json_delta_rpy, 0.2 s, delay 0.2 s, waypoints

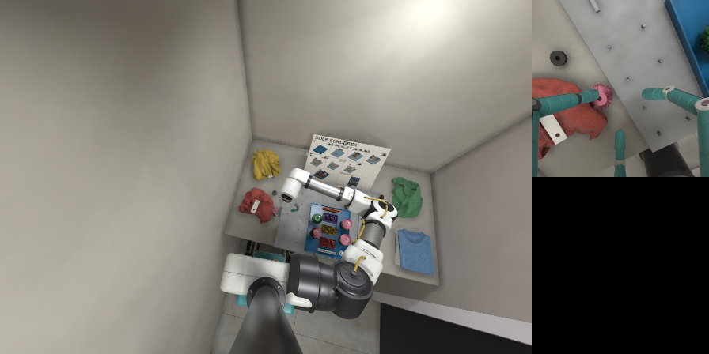R 350 -44 908, -1 -1 -100, -90 -44 1, 66, tips 0 -39 199, 34 20 199, -35 20 199. Base. Camera 34 3 2032, 40 7 -92, 16 -99 0

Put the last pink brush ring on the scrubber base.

{"arm": {"position": {"x": 5.7, "y": 38.7, "z": -47.9}, "rotation": {"roll": -0.1, "pitch": 0.8, "yaw": 0.1}, "thumb": {"thumb_x": 0.0, "thumb_y": 0.8, "thumb_z": -0.6}, "index": {"index_x": 0.3, "index_y": 0.0, "index_z": -0.4}, "middle": {"middle_x": -0.5, "middle_y": 0.3, "middle_z": 0.0}}, "base": {"forward": 0.0, "left": -0.2, "turn_left": 0.0}}
